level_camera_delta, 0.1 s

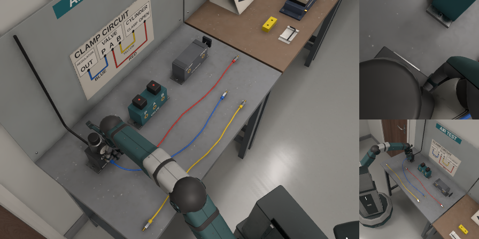R -275 1181 571, -46 80 -39, 51 60 62, 9, tips 11 37 123, 16 62 125, 3 61 125. Base. Camera 1238, -1 85 53, 100 1 0

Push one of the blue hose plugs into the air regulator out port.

R494499500500499500491t508532484i504474489m501488495
